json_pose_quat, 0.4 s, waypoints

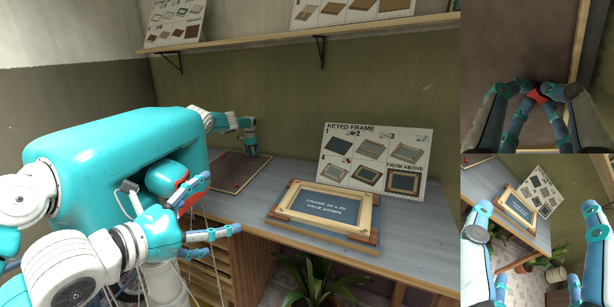R 329 -109 356, 19 95 -24, 98 -17 7, 126, tips 0 -73 123, 72 0 123, 0 72 123, -72 0 123. L -65 857 21, 0 1 -100, -70 72 1, 17, tips 0 15 123, 17 0 124, 0 -15 124, -18 0 124. Base. Camera 568 -379 620, -50 78 -39, 86 51 -8
{"right": {"position": [0.329, -0.109, 0.356], "rotation": [0.372, -0.589, -0.524, -0.489], "gripper": 0.126, "thumb": [0.000, -0.073, 0.123], "index": [0.072, 0.000, 0.123], "middle": [0.000, 0.072, 0.123], "ring": [-0.072, 0.000, 0.123]}, "left": {"position": [-0.065, 0.857, 0.021], "rotation": [0.001, -0.376, 0.926, 0.004], "gripper": 0.017, "thumb": [0.000, 0.015, 0.123], "index": [0.017, 0.000, 0.124], "middle": [0.000, -0.015, 0.124], "ring": [-0.018, 0.000, 0.124]}, "base": [0.000, 0.000, 0.000]}

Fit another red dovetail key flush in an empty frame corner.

{"right": {"position": [0.330, -0.109, 0.356], "rotation": [0.373, -0.589, -0.523, -0.490]}, "left": {"position": [-0.062, 0.856, 0.037], "rotation": [0.000, -0.376, 0.927, 0.006], "gripper": 0.000, "thumb": [0.000, 0.007, 0.123], "index": [0.016, 0.000, 0.123], "middle": [0.000, -0.006, 0.123], "ring": [-0.018, 0.000, 0.123]}}
